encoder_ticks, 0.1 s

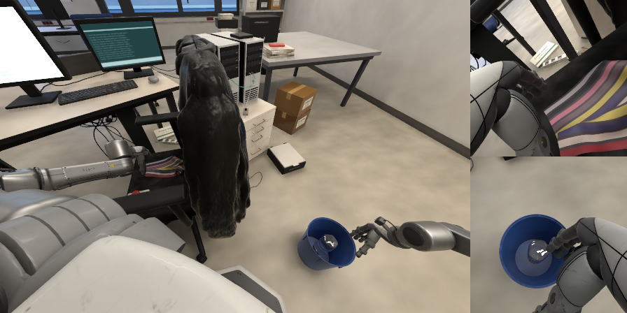R joints 63 62 -100 84 -90 35 -133, 540 -272 478, -44 27 -86, 88 -7 -47, 91, tips 10 -3 134, 25 105 136, 7 105 136, -11 105 132. L joints -37 76 0 101 26 -39 79, 347 749 542, 1 1 -100, -68 -73 -2, 104, tips 8 18 129, 25 -115 133, 6 -115 134, -11 -115 130. Torso joints 477. Camera 121 44 1177, 59 37 -72, 53 -85 0
2767,2750,913,3005,1024,2442,535,91,10,-3,134,25,105,136,7,105,136,-11,105,132,1624,2908,2044,3194,2345,1608,2952,104,8,18,129,25,-115,133,6,-115,134,-11,-115,130,477

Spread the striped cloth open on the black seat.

2767,2750,913,3005,1024,2443,536,91,10,-2,134,25,105,136,7,105,136,-11,105,131,1629,2903,2039,3190,2342,1609,2951,102,9,12,133,25,-105,136,6,-104,136,-11,-104,132,477
